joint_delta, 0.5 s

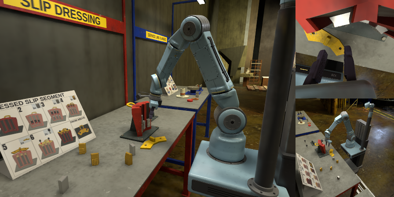R joints -12 19 -29 128 28 35 100, 460 -62 135, 20 10 -98, 42 -91 0, 37. Torso joints 479. Base. Camera 66 818 440, 41 -88 -22, -91 -42 0

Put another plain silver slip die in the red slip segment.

R254561443440414546791503 B500500500
